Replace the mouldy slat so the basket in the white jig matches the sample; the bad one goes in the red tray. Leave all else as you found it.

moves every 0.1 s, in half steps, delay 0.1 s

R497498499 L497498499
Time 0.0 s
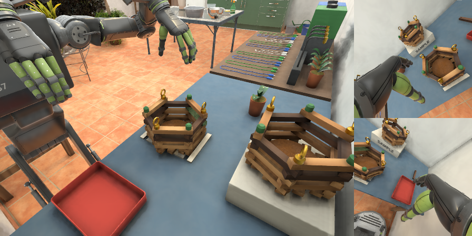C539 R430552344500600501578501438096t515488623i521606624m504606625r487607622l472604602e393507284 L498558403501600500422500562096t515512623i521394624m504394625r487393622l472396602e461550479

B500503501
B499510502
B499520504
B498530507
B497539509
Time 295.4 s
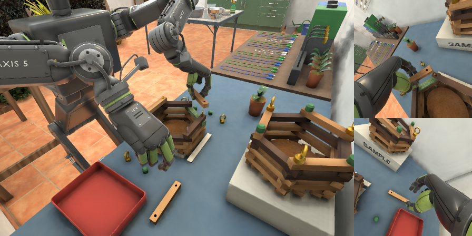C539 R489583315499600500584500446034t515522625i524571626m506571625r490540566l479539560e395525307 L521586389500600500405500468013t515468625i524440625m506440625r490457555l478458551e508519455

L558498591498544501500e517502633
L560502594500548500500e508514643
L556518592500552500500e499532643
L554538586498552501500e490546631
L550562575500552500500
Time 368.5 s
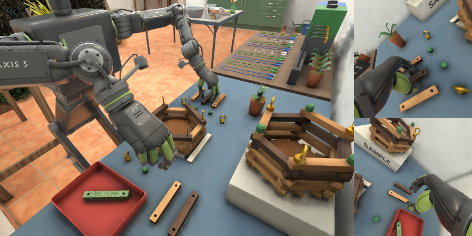C539 R489582316500600500584500446034t515523624i524571625m506571625r490540566l479539559e394526307 L534619434500600500416500555024t515474624i524435625m507434625r490460566l479461560e499547520

Lt500497500i500505500m500504500
Lt500497500i500505500m500504500
Lt500497500i500505500m500504500
Lt500497501i500506500m500504501
L498498501t500501500i499501499m500504500
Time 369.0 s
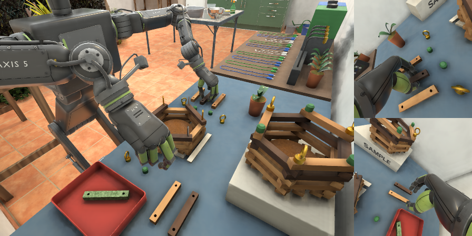C539 R489582316500600500584500446034t515523624i524571625m506571625r490540566l479539559e394526307 L534619434500600500416500555016t515471625i524441626m507440625r490460566l479461560e499547520

Lt500499500i499502499m500501500
Lt500493498i499504499m499501499l500500499
Lt501488497i499506499m499503498r500500497l500500497
L498494501t501487497m499504498
L498478501i499506498r500500497l501500497
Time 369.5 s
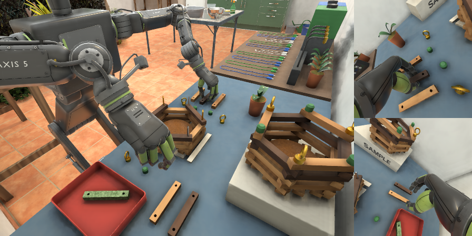C539 R489582316500600500584500446034t515523624i524571625m506571625r490540566l479539559e394526307 L534619434500600500416500555014t515471624i524442626m506441625r490460564l479460557e499547520

L497458497500502500500r500500497l501499498
L486440486500512500500t501489497i499507498l501499498
L475426476500526500500r500500497l500500498e496476502
L465414467500538500500
L457408459500546500500r500499497l500500498
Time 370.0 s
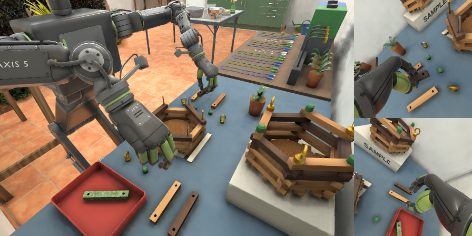C539 R489582316500600500584500446034t515523624i524571625m506571625r490540566l479539559e394527307 L529602429500600500427500569013t515470624i524443626m506441625r490460560l479460554e498543522

L452412450500550500500
L447422444500550500500
L436446433500550500500r500499498l500499498
L426468424500550500500e533468437
L422484419501548502500e535468427
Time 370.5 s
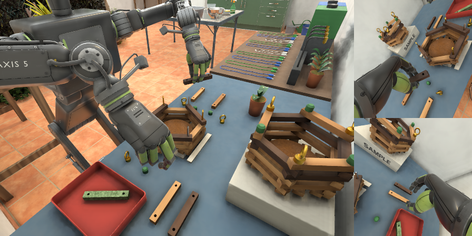C539 R489582316500600500584500446034t515523624i524571625m506571625r490540566l479539559e394526307 L513585412501600500467500594013t515470624i524443626m506441625r490459557l478459551e504535512

L422488419498546501500r500498499e532474420
L427492426498544501500e528482424
L438494437498538501500e522488426
L457504459498524501500
L479516480500512500500
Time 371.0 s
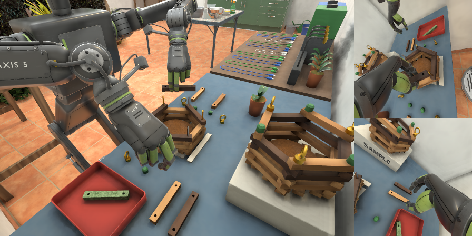C539 R488582316500600500584500446034t515523624i524571625m506571625r490540566l479539559e394526307 L496584394500600500503500600013t515470624i524443626m506441625r490457556l478459551e511530493

L491514495
L498504501498500501500
hold
L499498503
hold
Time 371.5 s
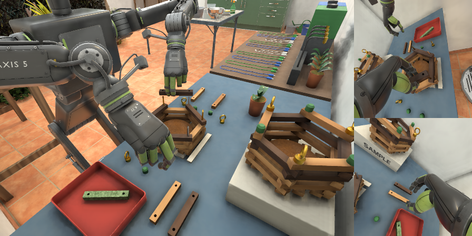C539 R488582316500600500584500446034t515523624i524571625m506571625r490540566l479539559e394526307 L495586393500600500505500600013t515470624i524443626m506441625r490457556l478459551e511531491

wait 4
L499498503
hold
L499498503
hold
hold
hold
L499500503500494504500
L499504503501490508500
L499508503500492506500
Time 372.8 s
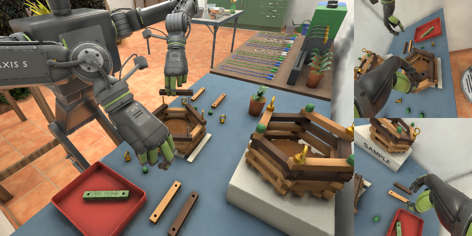C539 R489582316500600500584500446034t515523624i524571625m506571625r490540566l479539559e394526306 L496586393498600500502500600013t515470624i524443626m506441625r490457556l478459551e511531492

L498508501
L498508501
L498510501
L498510501
L498510501
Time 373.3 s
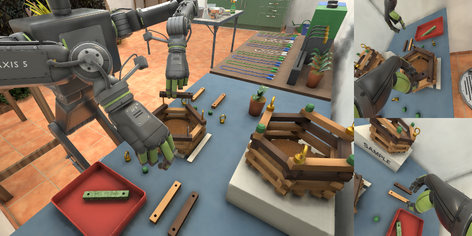C539 R489582316500600500584500446034t515523624i524571625m506571625r490540566l479539559e394526306 L496589393496600500500500600013t515470624i524442626m506441625r490457556l478459551e511533492

L498508501
L498508501500500500500
L499510503
L499510503
L498510501
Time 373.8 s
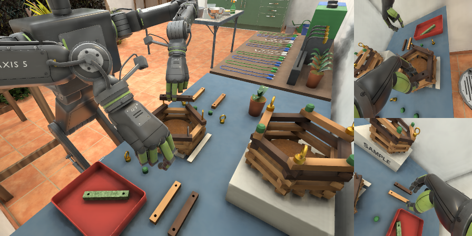C539 R489582316500600500584500446034t515523624i524571625m506571625r490540566l479539559e394526306 L496592393496600500500500600013t515470624i524442626m506441625r490457556l478459551e512534492

L498510501
L499508503
L499508503
L498510501
L498510501i498508497m500504498l500499500
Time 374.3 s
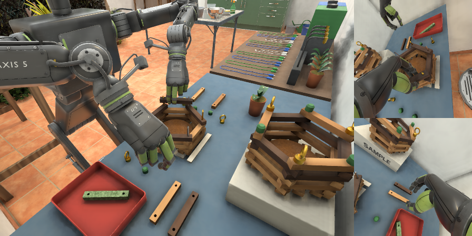C539 R488582316500600500584500446034t515523624i524571625m506571625r490540566l479539559e394526306 L495595393496600500500500600013t515470624i524442626m506441625r490457556l478459551e512536491

L499510503
L499508503
L498508501
L498508501e500498496
hold
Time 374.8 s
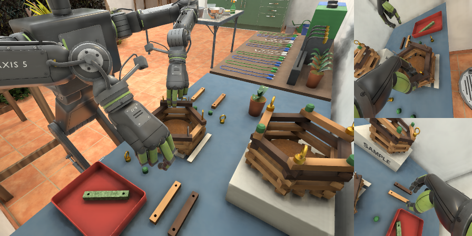C539 R488582316500600500584500446034t515523624i524571625m506571625r490540566l479539559e394526307 L495598393496600500500500600013t515471624i524443626m506441625r490457556l478458551e512536491

L499498503
hold
hold
hold
hold
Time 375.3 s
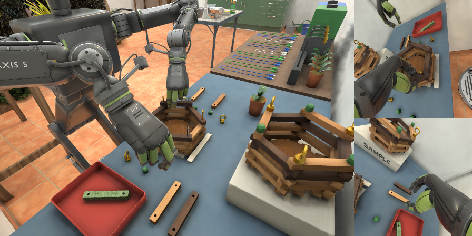C539 R489582316500600500584500446034t515523624i524571625m506571625r490540566l479539559e394526307 L495598393496600500500500600013t515470624i524443626m506441625r490457556l478458551e512536491

hold
R507510497 Lt500493498i499505498m500502499
R518526491 Lt500498500i500501500m500501500
R532546483 Lt500501500i500499500m500499500
R542560476 L498494501t500503500i500497500m500497500
R549570472e549534508 L498478501504500498500t500506500i500492500m500493500r500500501l500501501
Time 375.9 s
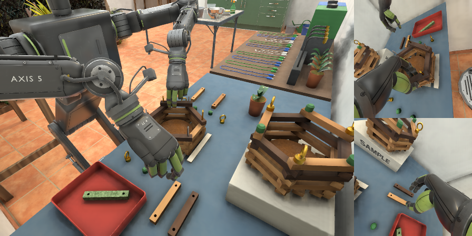C539 R495592312499600500584501446034t515523624i524571625m506571625r490540566l479539559e401531307 L495598393496600500500500600017t514472624i524441626m506439625r490457556l478458551e512536491

R551572471e550536512 L498460501505500496500t501509500i500486499m500489500r500502504l501502503
R542564476e544536512 L499446503504498494500t501504500i500490499m500492500r500501503l501503504
R532554483 L502442510504494494500r500502506l500501505
R520540490 L520452539503490497500l500501503
R506530498 L542468572500486500500t500499500r500500504
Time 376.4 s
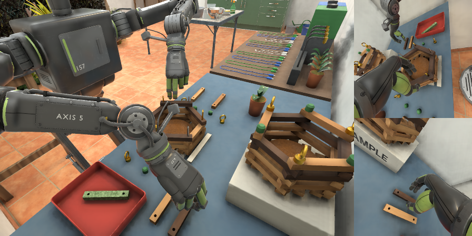C539 R506609305499600500584501446034t515523624i524571625m506571625r490540566l479539559e411540310 L498586397500600504495496600034t515478624i524429625m506429625r490460562l478461556e510530495

R499514503 L554476590498484501500r500500502l500500502
R499502503 L556480596497482499500r500500502
L557478593497482499500r500500502
L556474592500482500500r500500502l501500501
L558472591500480500500l501500501
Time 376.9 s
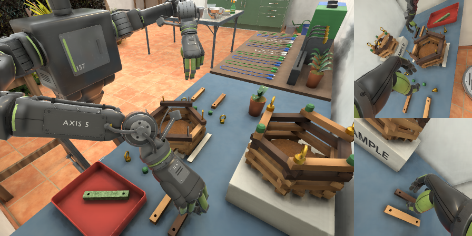C539 R506611306500600500584500446034t515523624i524571625m506571625r490540566l479539559e412542310 L514579423499600501478499598034t515478624i524429625m506429625r490459566l478461559e498538521

L556472590499482498500
L550472581499484498500
L543476569500486500500
L531482550500490500500
L516488530500494500500
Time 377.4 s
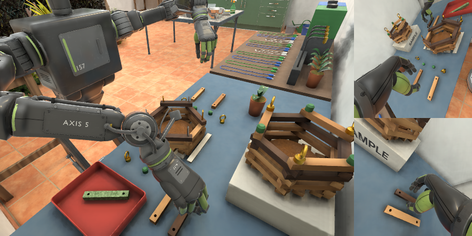C539 R506611306500600500584500446034t515523624i524571625m506571625r490540566l479539559e412542310 L527573444499600499464500593034t515478624i524429625m506429625r490459566l479461559e488544532

L505494513502496499500
hold
hold
hold
hold
L497496497
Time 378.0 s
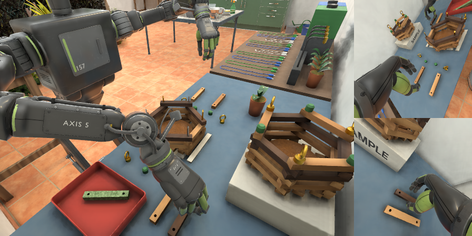C539 R506611306500600500584500446034t515523624i524571625m506571625r490540566l479539559e412542310 L528573445500600500463500593034t515478624i524429625m506429625r490459566l479461559e487544533

L496496495
hold
hold
hold
R498514501
R498530501500498500500t500504500i499495500m500496500
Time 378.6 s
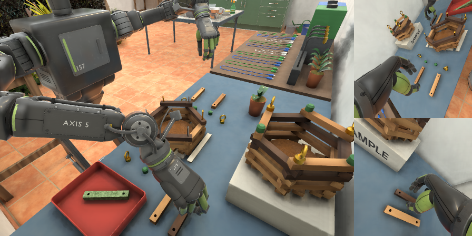C539 R506612306500600500584500446034t515523624i524571625m506571625r490540566l479539559e412542310 L528573445500600500463500593034t515478624i524429625m506429625r490459566l479461559e488544533

R497534499
R497528499t500504500i500495500m500496500
R498514501t500504500i500495500m500496500
R498504501i500495500m500496500
Rt500503500i500495500m500496500
